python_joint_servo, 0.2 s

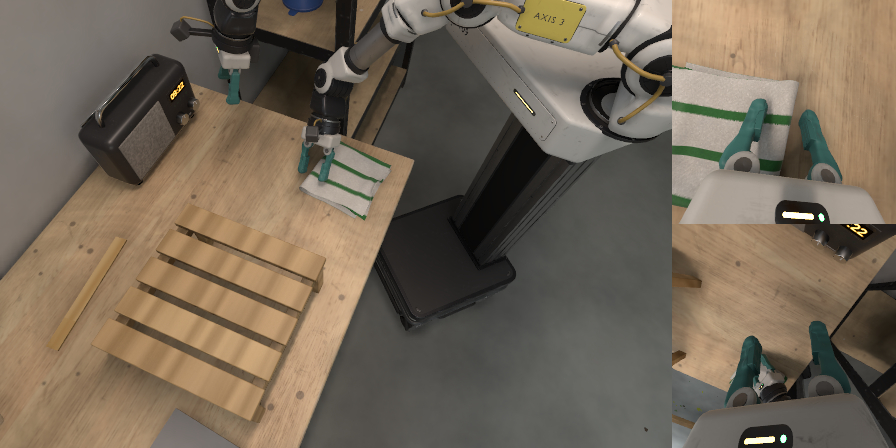R joints 5 49 4 81 -5 34 3, 601 -203 195, 26 -1 -97, -4 -100 0, 54. L joints -51 83 -9 63 138 -48 -65, 483 -73 24, 42 46 -78, 59 -79 -15, 37. Torso joints 860. Camera 658 425 771, -20 -42 -88, -92 38 3
right.servo_j([0.090, 0.862, 0.068, 1.416, -0.087, 0.599, 0.053])
right.gripper.move(0.054)
left.servo_j([-0.887, 1.441, -0.160, 1.099, 2.417, -0.835, -1.132])
left.gripper.move(0.037)
torso.move(0.860)

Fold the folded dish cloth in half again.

right.servo_j([0.090, 0.863, 0.068, 1.415, -0.087, 0.599, 0.053])
left.servo_j([-0.883, 1.462, -0.158, 1.080, 2.413, -0.834, -1.129])
left.gripper.move(0.031)
